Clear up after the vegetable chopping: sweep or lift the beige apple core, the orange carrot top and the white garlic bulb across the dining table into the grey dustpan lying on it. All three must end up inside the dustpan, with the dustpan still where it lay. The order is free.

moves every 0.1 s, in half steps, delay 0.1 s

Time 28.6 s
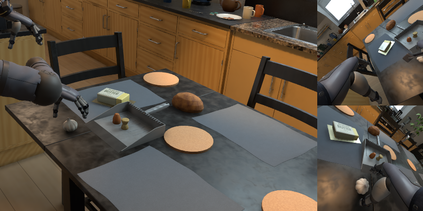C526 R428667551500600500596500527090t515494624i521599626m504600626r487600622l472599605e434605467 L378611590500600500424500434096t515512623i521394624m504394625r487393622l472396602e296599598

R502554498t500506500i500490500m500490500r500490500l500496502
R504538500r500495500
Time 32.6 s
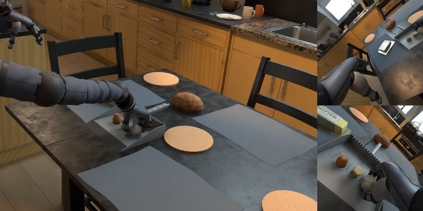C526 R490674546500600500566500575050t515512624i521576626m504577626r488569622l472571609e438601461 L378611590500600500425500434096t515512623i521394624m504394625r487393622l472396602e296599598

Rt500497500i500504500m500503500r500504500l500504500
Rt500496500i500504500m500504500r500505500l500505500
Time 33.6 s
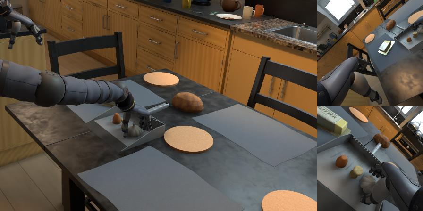C526 R490674546500600500566500575074t515502624i522591626m504591626r487591622l473589609e439601461 L378611590500600500424500434096t515512623i521394624m504394625r487393622l472396602e296599598

hold
R506508502
hold
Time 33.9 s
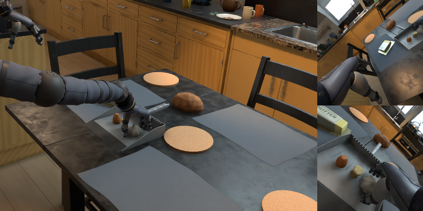C526 R490674546500600500566500575074t515502624i522591626m504591626r487591622l473589609e438601461 L378611590500600500424500434096t515512623i521394624m504394625r487393622l472396602e296599598

hold
hold
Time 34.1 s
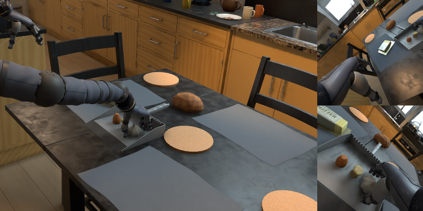C526 R490674546500600500566500575074t515502624i522591626m504591626r487591622l473589609e438601461 L378611590500600500425500434096t515512623i521394624m504394625r487393622l472396602e296599598

R504476502
R504446500
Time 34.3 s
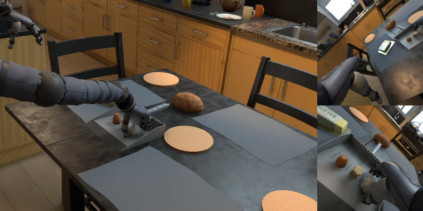C526 R490672547500600500566500575074t515502624i522591626m504591626r487591622l473589609e439600460 L378611590500600500425500434096t515512623i521394624m504394625r487393622l472396602e295599598

R506422496
R504410492t500496500i499505500m500505500r500505500l499506498
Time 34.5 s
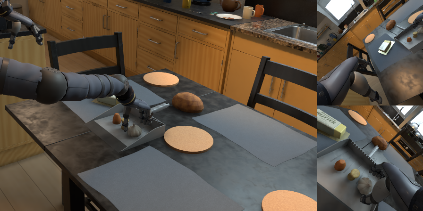C526 R490663546500600500566500575074t515502624i522591626m504591626r487591622l473589609e442596457 L378611590500600500425500434096t515512623i521394624m504394625r487393622l472396602e295599598

R503406482t500495500i499506500m500506500r500506500l499509497
R502412470t500495500l500507497e519456457
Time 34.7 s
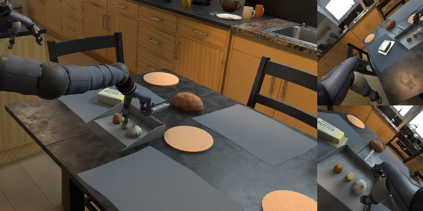C526 R490652545500600500566500575081t515499624i521595626m504595626r487595622l472593608e444590452 L378611590500600500424500434096t515512623i521394624m504394625r487393622l472396602e296599598

R501422458l500504498
R499436452
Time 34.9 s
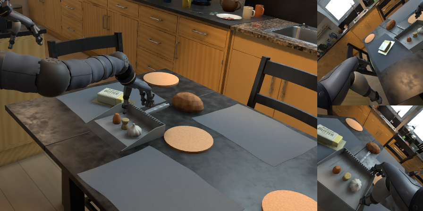C526 R490643540501600500566499575085t515497624i521597626m504597626r487597622l473595607e446587445 L378611590500600500424500434096t515512623i521394624m504394625r487393622l472396602e296599598

R501452456
R502466466
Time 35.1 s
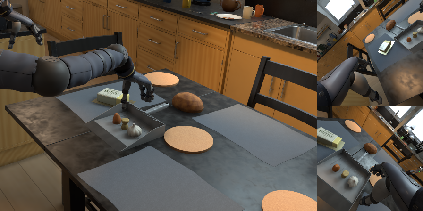C526 R489637535501600500566499575085t515496624i521597626m504597626r487597622l473594607e447584439 L378611590500600500424500434096t515512623i521394624m504394625r487393622l472396602e296599598

R501486482
R502498494
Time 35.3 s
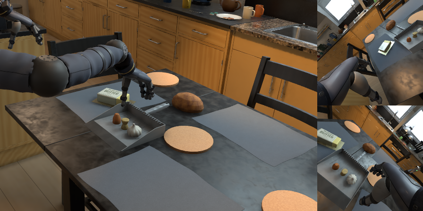C526 R489634532500600500566500575086t515496624i521597626m504597626r487597622l473594607e447583437 L378611590500600500424500434096t515512623i521394624m504394625r487393622l472396602e296599598

hold
hold
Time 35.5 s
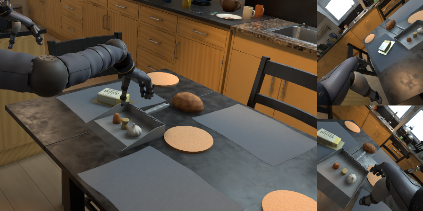C526 R489634532500600500566500575086t515496624i521597626m504597626r487597622l473594607e447582436 L378611590500600500425500434096t515512623i521394624m504394625r487393622l472396602e295599598

hold
R504506500
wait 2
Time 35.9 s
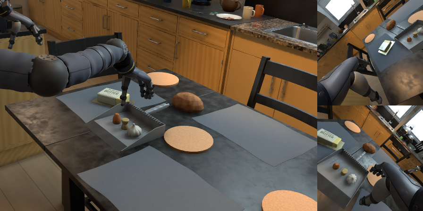C526 R489634532500600500566500575086t515496624i521597626m504597626r487597622l473594607e447583437 L378611590500600500425500434096t515512623i521394624m504394625r487393622l472396602e295599598

hold
hold
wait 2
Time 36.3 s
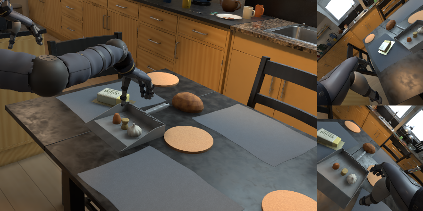C526 R489634532500600500566500575086t515496624i521597626m504597626r487597622l473594607e447583437 L378611590500600500425500434096t515512623i521394624m504394625r487393622l472396602e296599598

hold
hold
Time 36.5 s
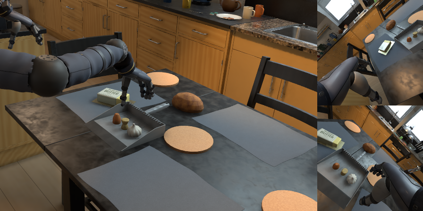C526 R489634532500600500566500575086t515496624i521597626m504597626r487597622l473594607e447583437 L378611590500600500424500434096t515512623i521394624m504394625r487393622l472396602e296599598

hold
hold
